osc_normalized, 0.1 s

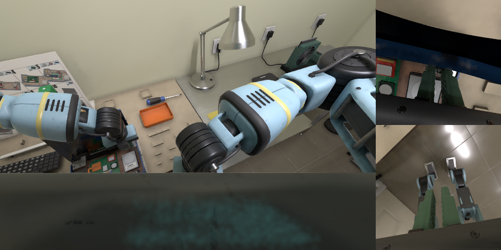R 226 -21 972, 1 0 -100, 0 -100 0, 11. L 399 253 860, 15 8 -99, 42 -91 -1, 10. Base. Head 0 54. Camera 106 1 1417, 58 0 -81, 0 -100 0

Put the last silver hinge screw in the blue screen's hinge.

[0.000, 0.000, 0.000, 0.000, 0.000, 0.000, 0.81, -0.011, -0.005, 0.048, -0.005, 0.002, 0.014, 0.60, 0.000, 0.000, 0.000, 0.000, 0.000]
